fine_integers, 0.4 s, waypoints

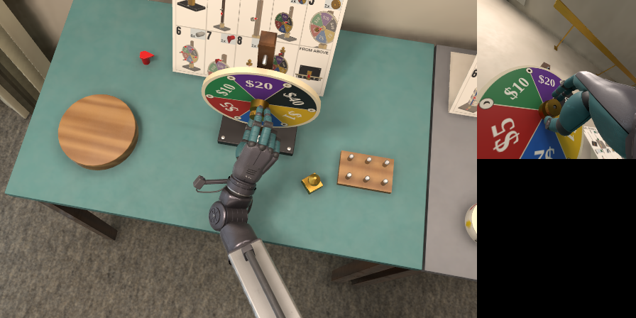R 813 114 232, 96 -29 -1, -10 -35 93, 43, tips 15 19 122, 24 76 123, 7 76 123, -8 31 78, -19 32 71. Base. Camera 422 194 1131, 32 -3 -95, -11 -99 0
81280,11421,23154,15599,7537,12664,4277,1493,1851,12225,2356,7628,12303,656,7628,12301,-850,3119,7836,-1854,3215,7064,0,0,0

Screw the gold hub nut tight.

81246,11612,23017,9927,12603,5949,4258,1544,1792,12221,2405,7609,12303,657,7665,12302,-852,3095,7791,-1814,3185,7029,8,7,4
